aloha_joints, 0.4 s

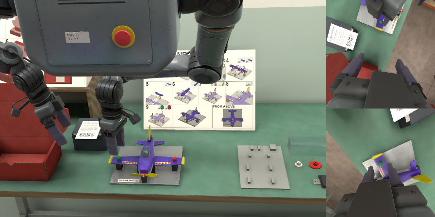R joints 35 0 -83 80 -82 -55 87, 252 76 895, 1 0 -100, 97 -26 1, 41. L joints 63 75 -122 134 -27 -28 43, 204 226 983, 6 -34 -94, -99 -17 0, 94. Torso joints 628. Base. Camera -936 -234 1737, 86 11 -50, 9 -99 -5
[1.106, 1.305, -2.126, 2.331, -0.472, -0.489, 0.744, 1.00, 0.612, 0.001, -1.451, 1.397, -1.433, -0.965, 1.524, 0.44, 0.628, 0.000, 0.000, 0.000]

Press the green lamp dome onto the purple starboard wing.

[1.106, 1.304, -2.126, 2.331, -0.473, -0.488, 0.745, 1.00, 0.798, -0.018, -1.626, 1.490, -1.460, -0.766, 1.752, 1.00, 0.628, 0.000, 0.000, 0.000]
